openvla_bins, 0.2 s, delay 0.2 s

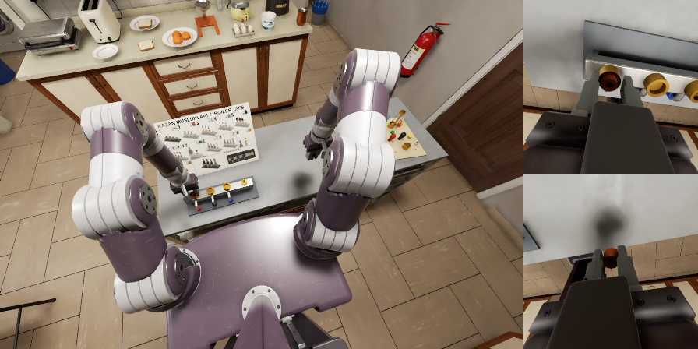R 212 -80 822, 0 47 89, 96 -23 13, 21. L -302 81 845, 1 47 88, 96 -24 12, 34. Base. Camera 1714, 0 -46 -89

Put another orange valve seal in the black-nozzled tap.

120 130 127 128 128 128 50 128 124 121 128 128 128 91 128 128 128
